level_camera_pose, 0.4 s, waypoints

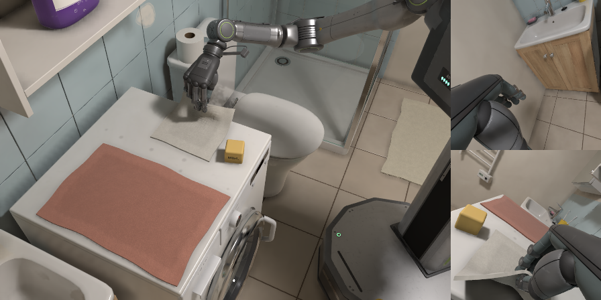R -64 927 1015, -11 97 -23, -44 -25 -86, 0, tips 18 44 148, 28 60 149, 8 61 149, -12 48 74, -25 48 67. L 235 826 144, 0 100 0, 95 0 33, 114, tips 18 13 147, 25 -124 148, 5 -124 149, -15 -125 145, -33 -123 122. Camera 992, 1 75 67, 100 -1 0
R484732504489597477456475414000t500500500i500500500m500500500r500500500l500500500 L559707286500600500595500533114t500500500i500500500m500500500r500500500l500500500

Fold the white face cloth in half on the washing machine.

R476733491516594529456533417000t501516494i498494497m499492496r500501495l500502495
